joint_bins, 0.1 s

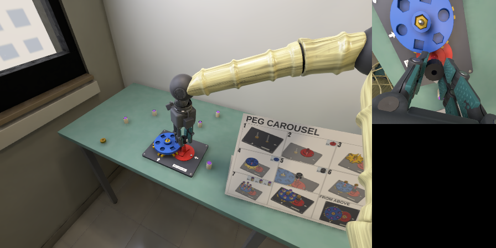R joints 116 30 63 114 106 69 -131, 642 -22 102, 0 0 -100, 44 -90 0, 29. Torso joints 575. Base. Head -3 41. Camera 135 -5 612, 76 -4 -65, -5 -100 0

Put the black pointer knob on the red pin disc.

128 128 127 128 128 127 133 45 128 128 128 128 128 128
